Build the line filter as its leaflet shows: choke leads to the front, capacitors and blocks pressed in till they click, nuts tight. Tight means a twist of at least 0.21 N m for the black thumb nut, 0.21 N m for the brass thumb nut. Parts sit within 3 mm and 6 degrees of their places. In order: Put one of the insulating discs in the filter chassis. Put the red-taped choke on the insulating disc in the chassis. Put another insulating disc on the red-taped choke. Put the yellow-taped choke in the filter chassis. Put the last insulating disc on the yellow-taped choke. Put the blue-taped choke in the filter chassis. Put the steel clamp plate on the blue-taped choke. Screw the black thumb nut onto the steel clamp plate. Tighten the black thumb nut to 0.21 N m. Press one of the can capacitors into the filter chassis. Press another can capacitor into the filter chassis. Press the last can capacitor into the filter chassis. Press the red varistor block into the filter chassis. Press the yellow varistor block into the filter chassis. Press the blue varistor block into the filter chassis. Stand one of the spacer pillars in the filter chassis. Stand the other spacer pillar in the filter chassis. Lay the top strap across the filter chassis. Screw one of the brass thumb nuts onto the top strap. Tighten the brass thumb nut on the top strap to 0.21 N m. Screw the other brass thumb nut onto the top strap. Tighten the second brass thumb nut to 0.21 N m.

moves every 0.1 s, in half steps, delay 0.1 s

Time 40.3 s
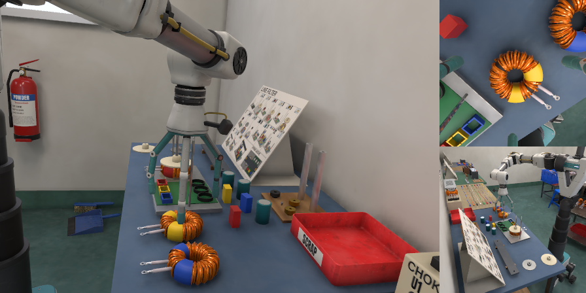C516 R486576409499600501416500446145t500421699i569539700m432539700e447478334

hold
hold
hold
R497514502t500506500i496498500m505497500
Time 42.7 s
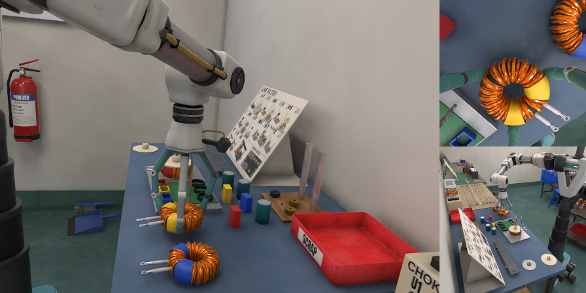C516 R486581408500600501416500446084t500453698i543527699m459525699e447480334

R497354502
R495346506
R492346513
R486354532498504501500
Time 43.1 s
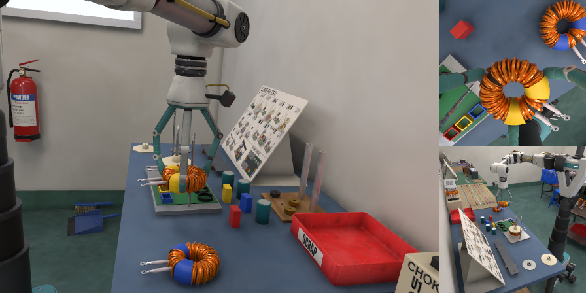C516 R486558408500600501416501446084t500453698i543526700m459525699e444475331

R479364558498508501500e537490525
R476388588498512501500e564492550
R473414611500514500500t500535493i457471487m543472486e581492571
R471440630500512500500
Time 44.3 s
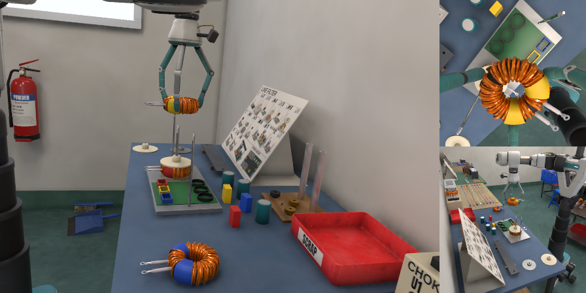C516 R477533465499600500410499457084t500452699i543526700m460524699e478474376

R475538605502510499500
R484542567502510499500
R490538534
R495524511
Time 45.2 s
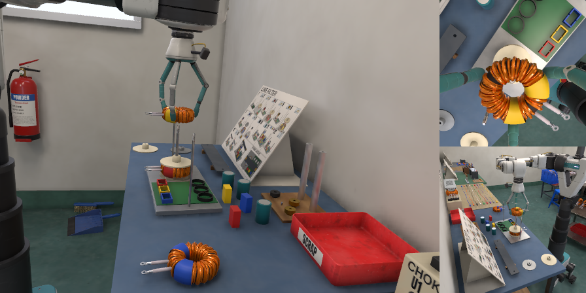C516 R474543482500600501407500462084t500452699i543526700m460524699e483478394

R499538506
R500568507
R499586506
R498596504
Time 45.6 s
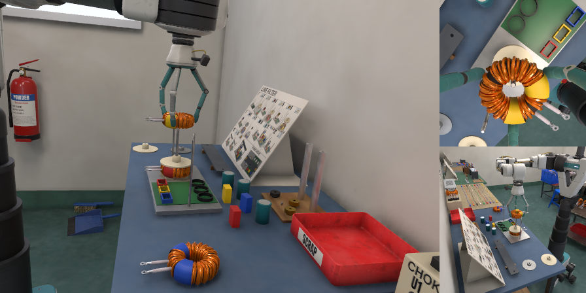C516 R474549483499600500407499462084t500452699i543526700m460524699e483481395

R496596501
R496584501
R496566501
R497546499
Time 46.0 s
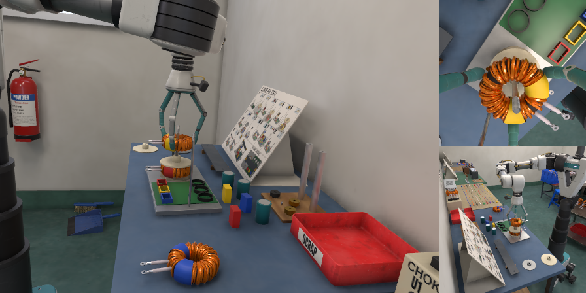C516 R474565483499600500407499462084t500452699i543526700m460524699e482489396

R500528500
R499516498
R497508499
hold
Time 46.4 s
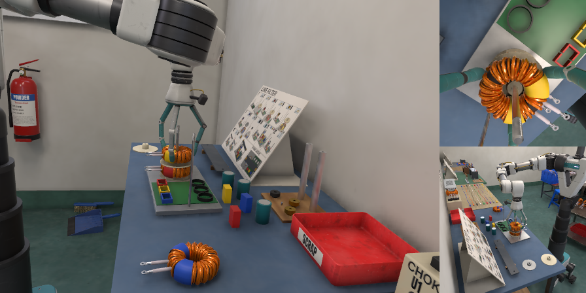C516 R475573483499600500407499463084t500452699i543526700m460524699e481492395

R497498499
Ri458468487m541471487
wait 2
R497502499t500519498i478484496m521485496
Rt500501500i500501500m500501500
Rt500499500i501501500m499501500
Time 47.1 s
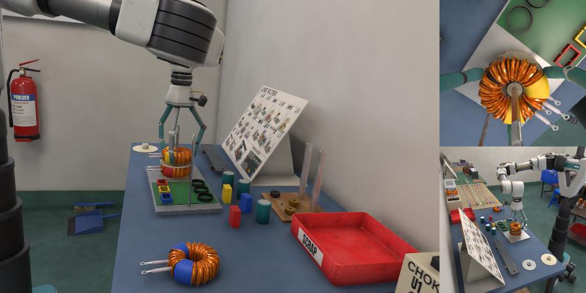C516 R475574483499600500407499462085t500451699i544526699m460524699e481493395

Rt500499500i501501500m499501500
Rt500499500i501500500m499500500
R496498501t500498500i502501500m498501500
R496482501t500492500i507503500m491504500
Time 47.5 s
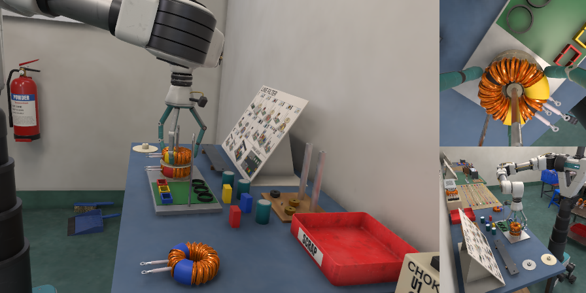C516 R475574483499600500407499462090t500449699i546527699m457525699e481493395

R493464505t500492501i506503500m492504500e504480502
R488442518500498500500t500496501i502501500
R477430538m499500500
R461436566
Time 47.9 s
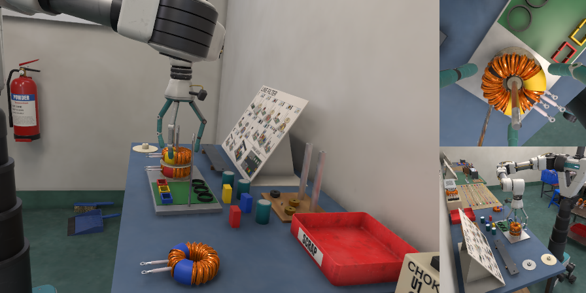C516 R474568484499600500408499462105t500441699i551530700m449529699e481490396

R449452591
R440472610500498500500
R436488618
R436502618
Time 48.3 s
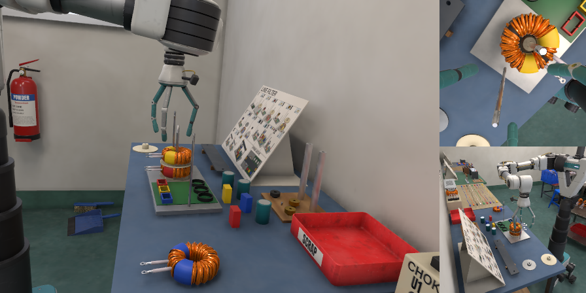C516 R467561497499600500408499461104t500442700i550529700m449529699e483488410

R435510616
R433520614
R432528616502498499500
R434534612
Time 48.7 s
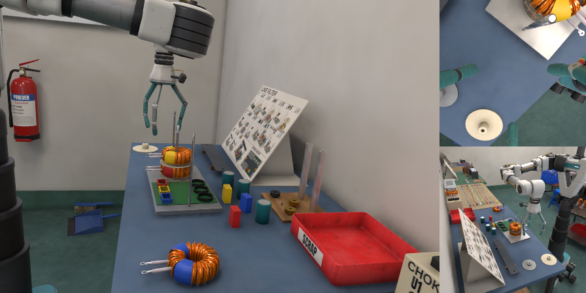C516 R455563518499600500408499461104t500442700i550529700m449529699e480490431

R436538611
R439538613
R442540616
R444544609502498499500
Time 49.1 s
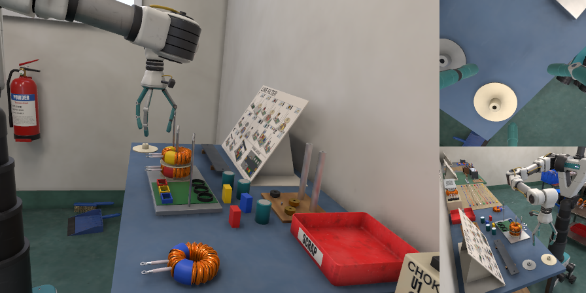C516 R445570537499600500408499460104t500442700i550529700m449529699e472493450

R447554593
R460558562503498498500
R477556533
R489540512
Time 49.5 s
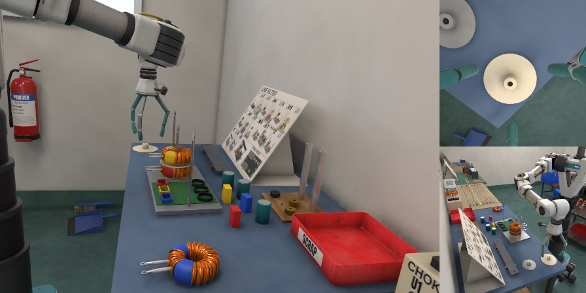C516 R438579552499600500409499459104t500442700i550529700m449529699e462497466

hold
hold
hold
hold
hold
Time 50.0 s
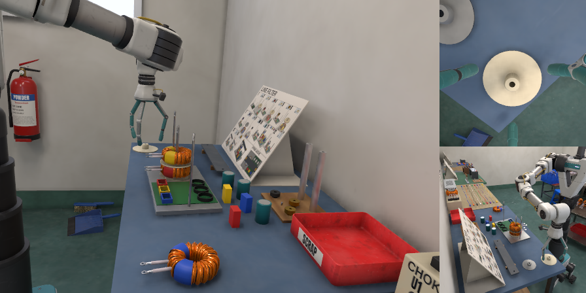C516 R437583553500600501409500459104t500442700i550529700m449529699e460500467

hold
R499500498
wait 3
R497506499t500503500i498498500m503499500
R500516500t500508500i493496500m508496500
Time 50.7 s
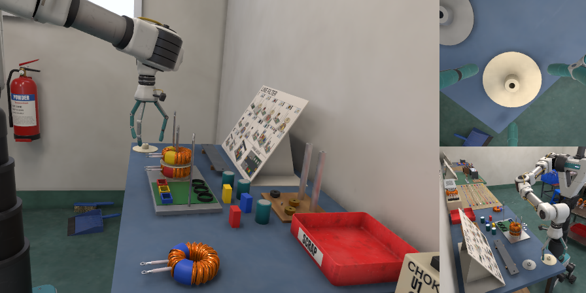C516 R437583552500600501409500459104t500442700i550529700m449529699e460500466

R500524500t500512500i490494500m511494500
R499526503t500512500i490494500m511494500
R498522501t500512500i490494500m510494500
R497516499t500512500i490494500m510494500
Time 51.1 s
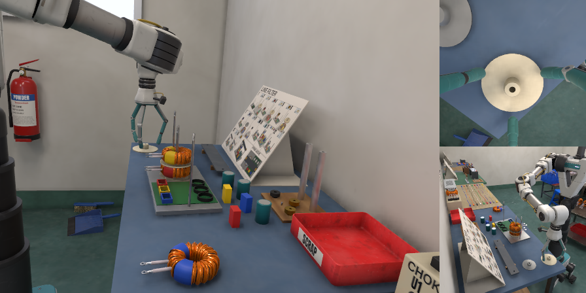C516 R438586552500600501409500459080t500454700i541523700m460523699e460502466

Rt500512500i490494500m510494500
Rt500512500i490494500m510494500
Rt500512500i489494500m510494500
Rt500512500i489494500m510494500
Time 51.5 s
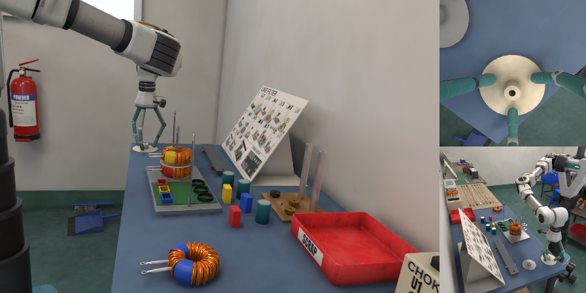C516 R438588552500600501409500459049t500470700i528516700m473516699e459503466

Rt500512500i489494500m510494500
Rt500510500i489494500m510494500
Ri495497500m504498500
R498496501t500503499i497498499m503498499
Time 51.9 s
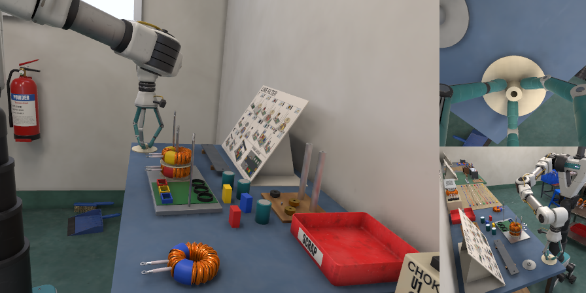C516 R438588552500600501409500459021t500485700i515509700m484509700e459503466

R503482498t500509496i490494495m510494495
R508460490t500514494i483490492m518490492
R515434473t500515494i480489492m520488492
R522416451t500512496i484491494m517490494
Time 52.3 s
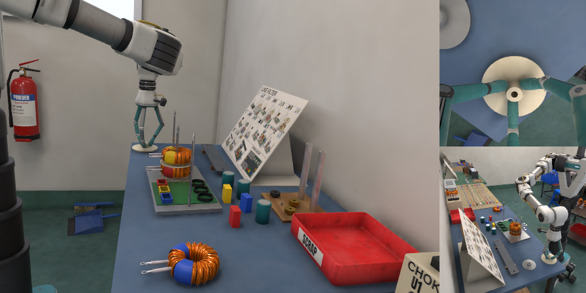C516 R439586552500600501409500459018t500487699i514508699m485509699e460501466

R531404432t500509497i487493495m514490495
R536396422
R537394416t500510497i484492494m516489494
R536394414t500512496i482491493m518488493
